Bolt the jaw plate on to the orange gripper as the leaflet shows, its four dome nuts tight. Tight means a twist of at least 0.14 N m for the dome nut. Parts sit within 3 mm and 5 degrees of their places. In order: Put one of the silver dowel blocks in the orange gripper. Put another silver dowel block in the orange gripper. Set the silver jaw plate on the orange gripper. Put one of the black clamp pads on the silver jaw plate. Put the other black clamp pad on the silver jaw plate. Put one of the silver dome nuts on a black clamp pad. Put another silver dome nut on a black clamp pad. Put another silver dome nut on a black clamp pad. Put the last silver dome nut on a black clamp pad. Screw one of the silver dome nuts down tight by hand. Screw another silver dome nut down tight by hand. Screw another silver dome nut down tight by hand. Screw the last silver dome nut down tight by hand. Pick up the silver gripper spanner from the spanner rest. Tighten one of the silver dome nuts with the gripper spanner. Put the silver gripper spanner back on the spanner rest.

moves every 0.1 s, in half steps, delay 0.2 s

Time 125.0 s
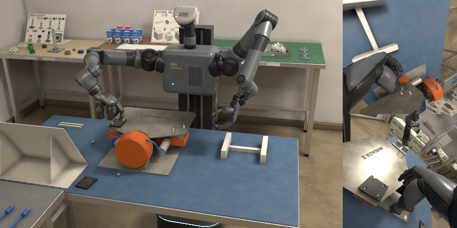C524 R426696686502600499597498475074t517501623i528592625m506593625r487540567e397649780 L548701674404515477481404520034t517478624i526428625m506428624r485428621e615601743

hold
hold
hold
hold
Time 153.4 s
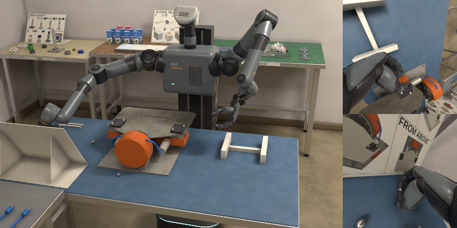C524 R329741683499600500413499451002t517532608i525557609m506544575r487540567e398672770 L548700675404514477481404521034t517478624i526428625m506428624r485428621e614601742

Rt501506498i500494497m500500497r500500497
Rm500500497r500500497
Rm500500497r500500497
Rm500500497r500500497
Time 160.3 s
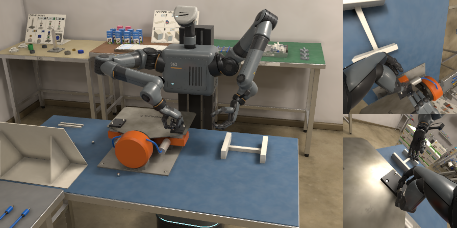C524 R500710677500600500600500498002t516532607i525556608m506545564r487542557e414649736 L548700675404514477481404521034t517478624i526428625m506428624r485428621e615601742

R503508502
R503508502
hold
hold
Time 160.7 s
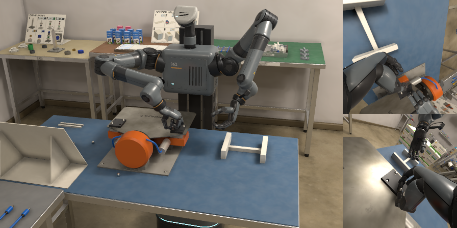C524 R500711677500600500600500498001t516532607i525555607m506545564r487542557e414649736 L548700675404514477481404521034t517478624i526428625m506428624r485428621e615601742

hold
R500504500499532502500e492478514
R498506499499566502500e484448530
R497504501499580502500
R499502502497578501500t504506498i500497499r500501499e491454527
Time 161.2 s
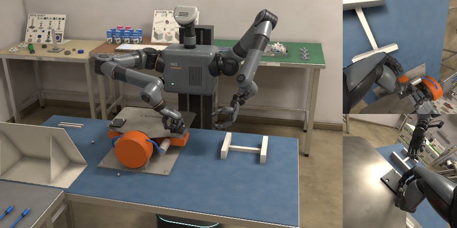C524 R500711677499600500599501490001t516532607i525555607m506545564r487542557e413648737 L548701675404514477481404521034t517478624i526428625m506428624r485428621e615601742

R499502502497574501500
R501502503498574499500
R501502503498582499500
R502502504497590501500e506526483
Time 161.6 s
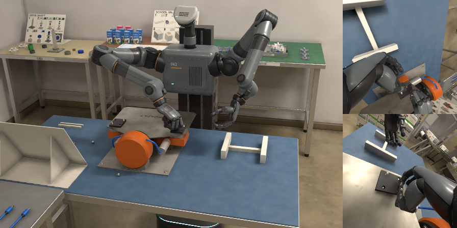C524 R499711677499600500579501438002t517531607i525555607m506545564r486543556e411638743 L548700675404514477481404521034t517478624i526428625m506428624r485428621e615601742

R503502502497598501500
R503500502497604501500
R503498502496610502500e560512431
R503498502496612502500
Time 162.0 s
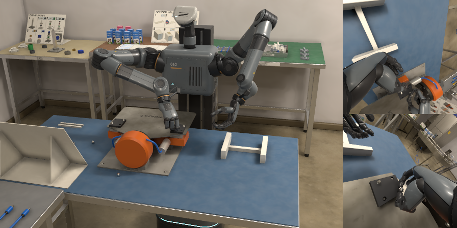C524 R498712677500600501526501403002t517531607i525555607m506545564r486543556e412643740 L548700675404514477481404521034t517478624i526428625m506428624r485428621e614601742

R504498500495610504500e583508429
R504498500498608503500e588504436
R504492500498576503500e567486459
R504486498t503507498i500496499e535474484
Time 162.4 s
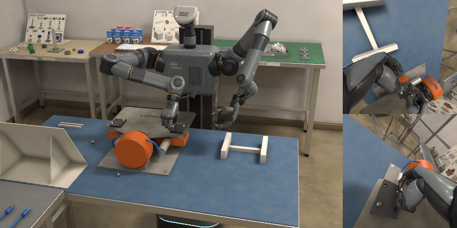C524 R498712678501600500448501415002t517532607i525555607m506545564r486543556e425646726 L548700675404514477481404521034t517478624i526428625m506428624r485428621e615601741

Re514480497
R498490499499502502500
hold
hold
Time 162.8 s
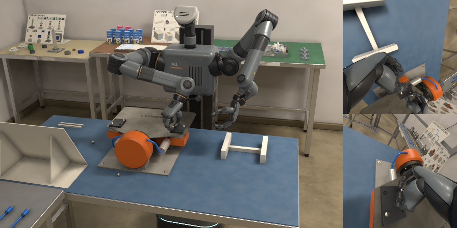C524 R499711679500600500423500436002t518532608i525556609m506545564r486543556e433643721 L548701675404514477481404521034t517478624i526428625m506428624r485428621e615601741

R499494497500500500500t500505497
Rt500502499i500498499
Rt500499500i500501500
hold
Rt500499500i500502500
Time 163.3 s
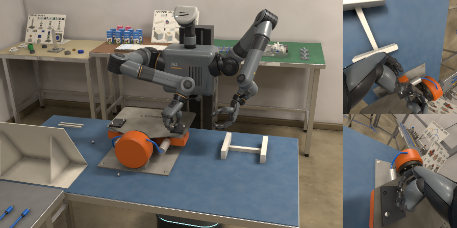C524 R499711679500600500423500437002t518532608i525556610m506545564r486543556e434643721 L548700675404514477481404521034t517478624i526428625m506428624r485428621e615601742

Rt500498500i500503500
Rt500495501i500506500m500500501r500500501
Rt500492499i501509499m500499505r500499505
Rt500494499m500498507
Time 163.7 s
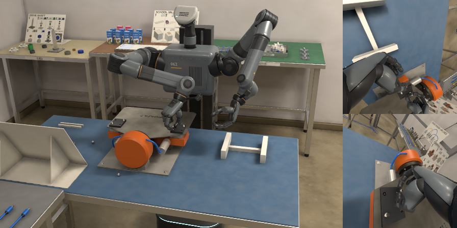C524 R499710678500600500423500437005t518530608i525558610m506545564r486543556e433643721 L548700675404514477481404521034t517478624i526428625m506428624r485428621e615601741

Rt499499499m500499507r500499505
R500498500t499502500m500500506r500499505
R500482500r500499505
R500464500r500499504e500468507
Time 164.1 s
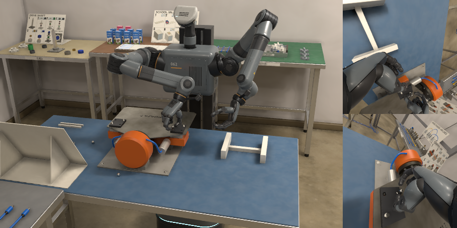C524 R498710678500600500422500437015t518524607i526567609m506543570r487542561e433643721 L548700675404514477481404521034t517478624i526428625m506428624r485428621e615601741

R500446500m500500501e504444512
R500438500e503446514
R500448500e502460513
R500464500e503470511
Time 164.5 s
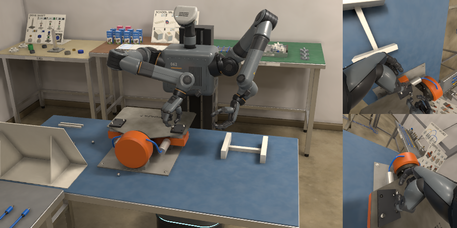C524 R498703678500600500423500437013t517526607i526567609m506544574r487541566e434636723 L548700675404514477481404521034t517478624i526428625m506428624r485428621e615601741

R500482500e503482507
hold
hold
hold
